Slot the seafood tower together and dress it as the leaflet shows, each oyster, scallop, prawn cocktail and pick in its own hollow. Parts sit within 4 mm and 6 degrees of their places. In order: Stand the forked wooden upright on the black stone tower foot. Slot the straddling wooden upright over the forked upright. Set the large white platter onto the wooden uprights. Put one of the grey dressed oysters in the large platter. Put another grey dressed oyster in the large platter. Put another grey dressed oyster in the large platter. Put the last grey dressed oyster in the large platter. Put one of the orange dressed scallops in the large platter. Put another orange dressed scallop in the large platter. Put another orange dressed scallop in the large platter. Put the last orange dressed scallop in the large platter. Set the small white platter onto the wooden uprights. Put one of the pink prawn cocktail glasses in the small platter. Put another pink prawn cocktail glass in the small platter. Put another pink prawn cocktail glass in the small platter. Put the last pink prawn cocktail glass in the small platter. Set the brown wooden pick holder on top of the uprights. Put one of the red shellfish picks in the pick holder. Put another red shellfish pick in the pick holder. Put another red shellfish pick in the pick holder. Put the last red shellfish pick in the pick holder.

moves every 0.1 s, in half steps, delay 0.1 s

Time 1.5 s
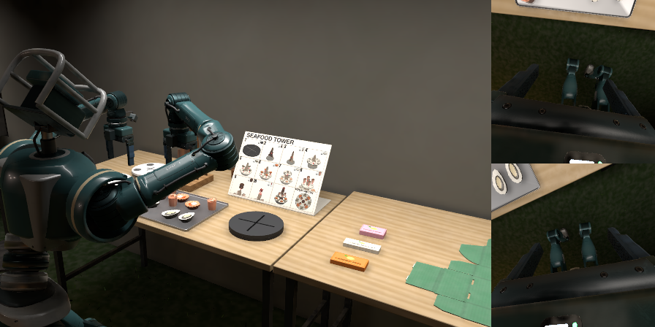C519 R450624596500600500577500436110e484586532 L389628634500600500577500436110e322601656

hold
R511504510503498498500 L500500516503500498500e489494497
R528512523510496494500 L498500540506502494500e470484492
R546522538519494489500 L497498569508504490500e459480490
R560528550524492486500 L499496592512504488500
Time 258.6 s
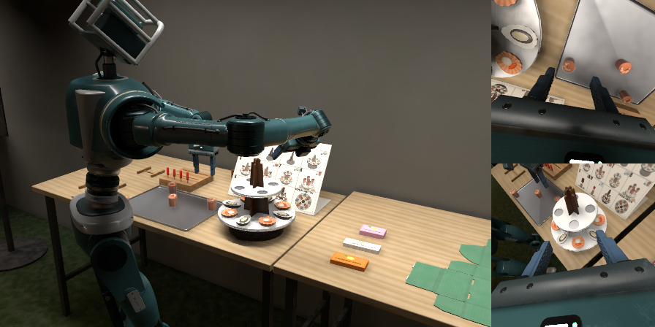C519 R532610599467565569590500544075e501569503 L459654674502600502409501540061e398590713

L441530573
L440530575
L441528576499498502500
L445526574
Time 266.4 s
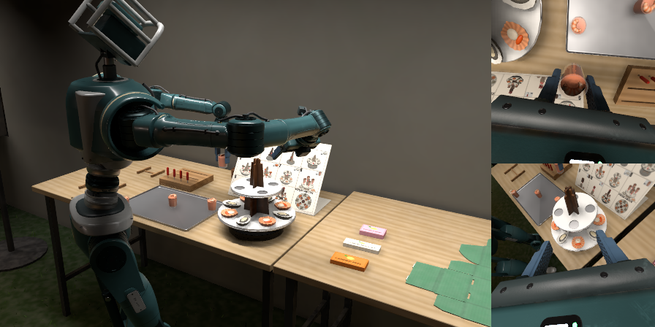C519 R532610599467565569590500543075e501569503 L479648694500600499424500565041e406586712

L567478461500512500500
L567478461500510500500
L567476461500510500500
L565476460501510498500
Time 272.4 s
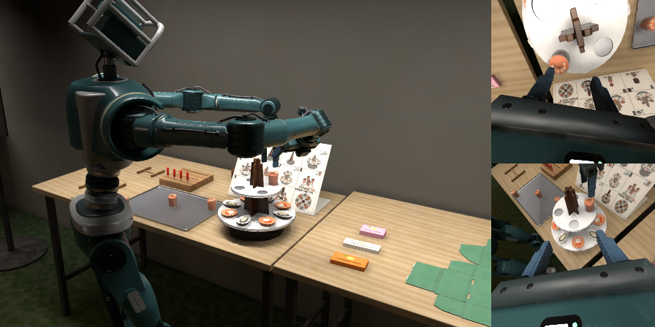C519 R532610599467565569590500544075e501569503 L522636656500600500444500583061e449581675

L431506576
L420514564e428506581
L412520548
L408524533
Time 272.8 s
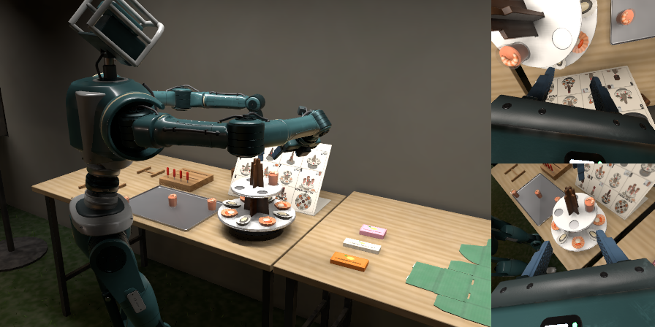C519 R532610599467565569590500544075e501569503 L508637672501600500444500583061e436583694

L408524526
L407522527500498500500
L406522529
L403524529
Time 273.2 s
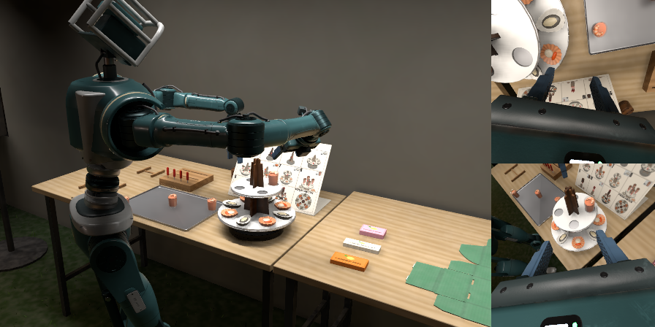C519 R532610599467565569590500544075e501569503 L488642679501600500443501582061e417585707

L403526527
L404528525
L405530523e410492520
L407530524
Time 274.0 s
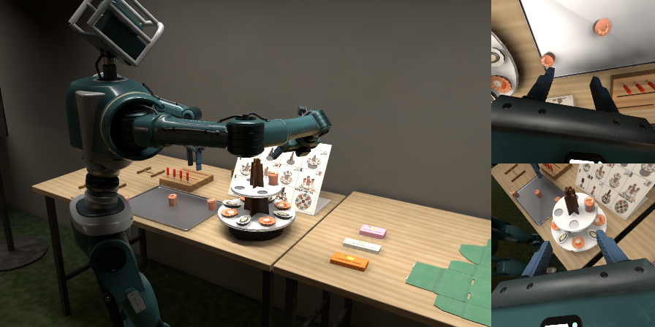C519 R532610599467565569590500544075e501569503 L446654691501600500443501582061e377584717

L400528500
L401534498
L403532495
L401530494
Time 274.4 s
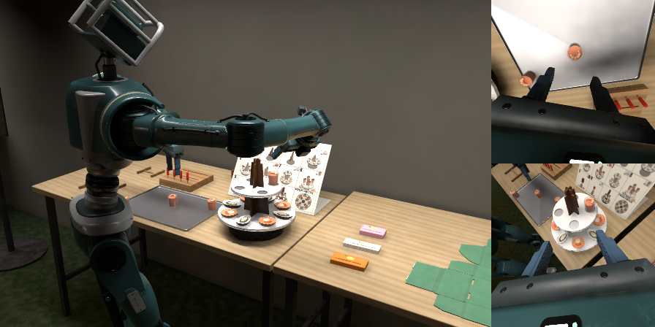C519 R532610599467565569590500544075e501569503 L424660691501600500443501582061e357578714

L400530493502498501500
L401532491
L403532492
L404532493
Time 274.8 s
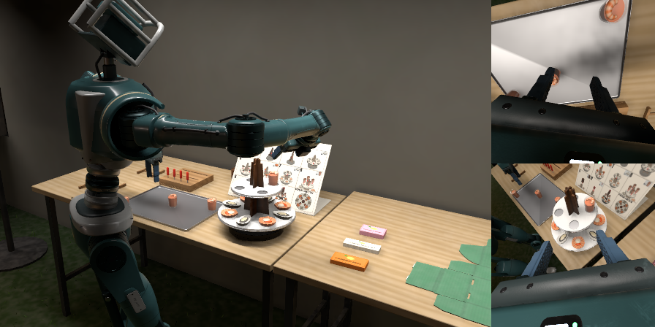C519 R532610599467565569590500544075e501569503 L402667690501600501442500582061e343570707

L411532491e467470474
L422534489
L439534486
L452532485
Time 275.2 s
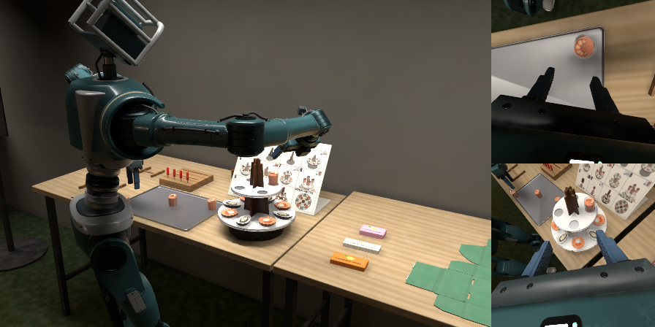C519 R532609599467565569590500544075e501569503 L383674688501600501443500582061e336563702

L469526488
L479520492
L489510495
hold
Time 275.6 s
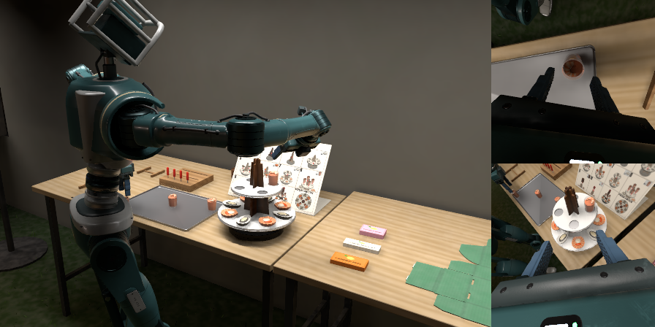C519 R532610599467565569590500544075e501569503 L375680685501600501442500582061e336563703

hold
hold
L502508501
L502516501
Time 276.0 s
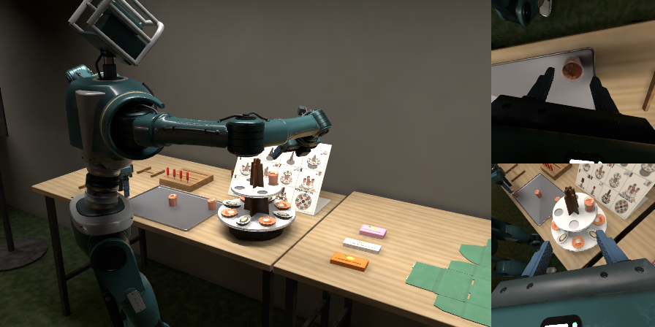C519 R532610599467565569590500544075e501569503 L375680685500600501442500582061e336563703

L500520500
L501522498
L501526498499500502500
L501526498
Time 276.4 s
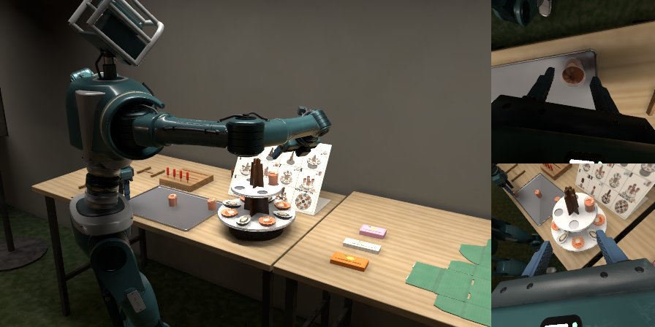C519 R532610599467565569590500544075e501569503 L375685685500600501442500582061e339567705

L500524497
L500522497
L501518498498500499500
L499514502
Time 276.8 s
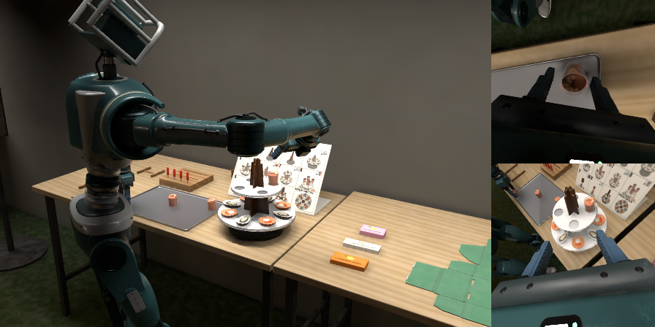C519 R532610599467565569590500544075e501569503 L375690684500600500442500582061e343571708

hold
L500502500
hold
hold
L500500500500500500497
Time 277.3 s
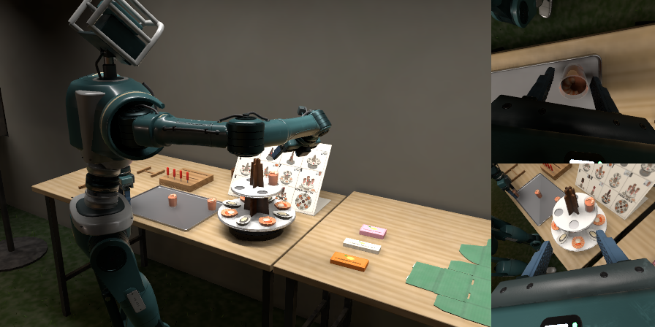C519 R532610599467565569590500544075e501569503 L375691684500600499442501582061e344573708

hold
L500500500500500500497
hold
L500500500500500500497
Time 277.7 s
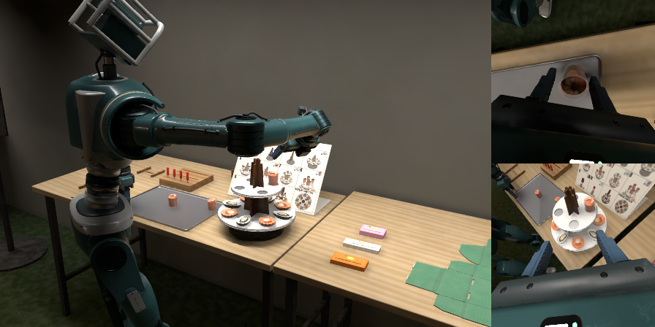C519 R532610599467565569590500544075e501569503 L375691684500600499442501582056e344573708

hold
L500500500500500500497
hold
L500500500500500500497
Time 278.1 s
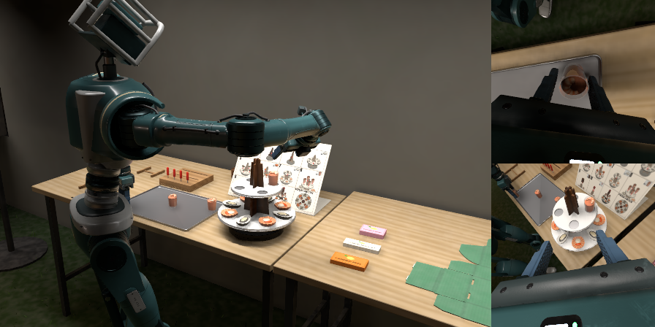C519 R532610599467565569590500544075e501569503 L375691684500600499442501582050e344573708

hold
L500500500500500500497
hold
L500500500500500500497
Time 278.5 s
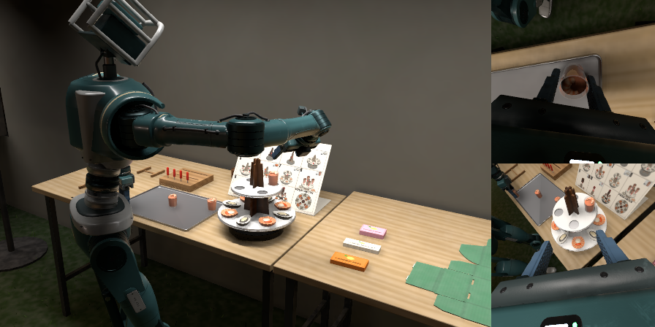C519 R532610599467565569590500544075e501569503 L375691684500600499442501582044e344573708

hold
L500500500500500500497
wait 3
L500484503
L502466504
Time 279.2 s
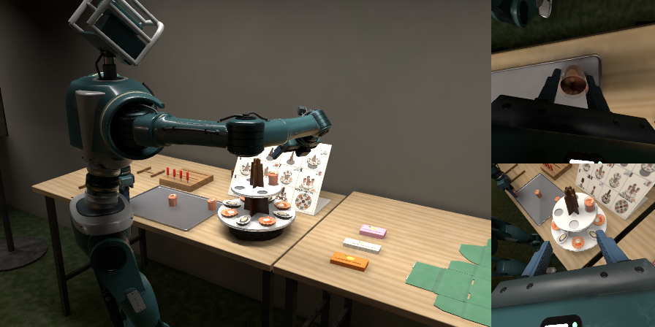C519 R532610599467565569590500544075e501569503 L375691684500600499442501582041e344573708

L504450505e463464476
L509442509502498501500
L531442515500490500500
L552450520500480500500
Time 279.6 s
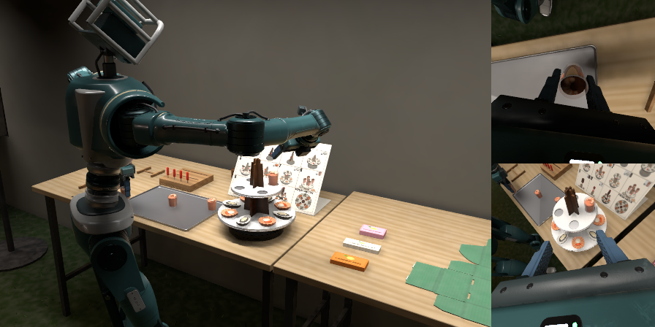C519 R532609599467565569590500544075e501568503 L377680686500600500441500581041e337565704

L570460525500474500500
L577470526500472500500
L579474527500470500500
L580474530500468500500
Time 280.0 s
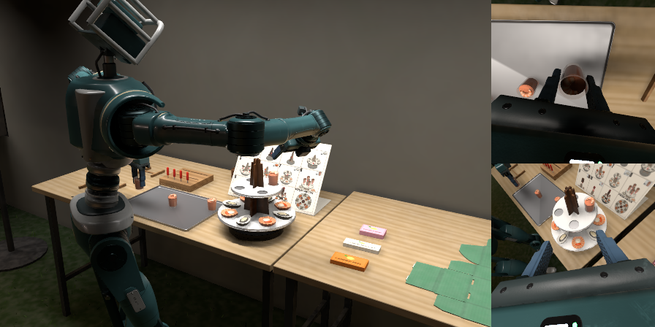C519 R532610599467565569590500544075e501568503 L392672691500600500426500568041e338566704

L580472530498468499500
L581470523498470499500
L582470512501470498500
L582470502503472500500
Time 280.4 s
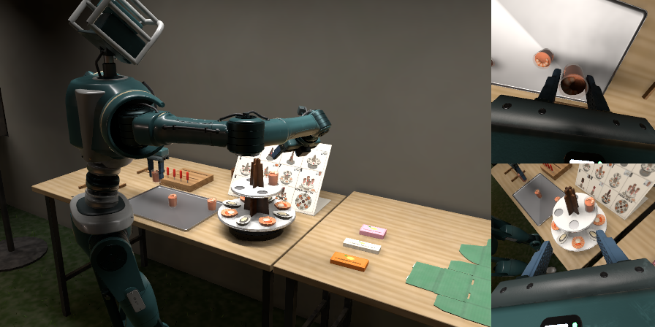C519 R532610599467565569590500544075e501568503 L410666697500600499413501549041e345571709

L579472495500472500500
L579474490500474500500
L575474484500474500500
L574470479500474500500
